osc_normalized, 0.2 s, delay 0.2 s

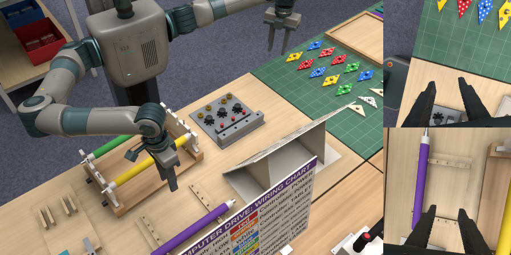R 707 -162 1031, 13 2 -99, -99 -11 -13, 44. L 397 499 1059, 0 0 -100, 87 50 0, 45. Base. Camera 1224 -318 1902, -58 28 -76, 49 87 -6

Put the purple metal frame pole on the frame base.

[0.150, -0.003, -0.187, 0.000, 0.000, 0.000, 0.31, 0.000, 0.000, 0.000, 0.000, 0.000, 0.000, 0.29, 0.000, 0.000, 0.000]
